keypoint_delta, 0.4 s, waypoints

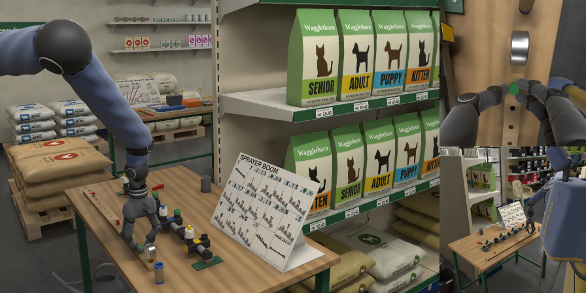R -269 689 1215, 0 100 0, -84 0 -54, 12, tips 0 -18 176, 15 16 178, -15 16 177. Base. Camera 1584, 0 28 96, 100 1 0

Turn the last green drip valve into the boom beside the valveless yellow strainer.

R516382501486500497511500504t500510496i500492497m500493497
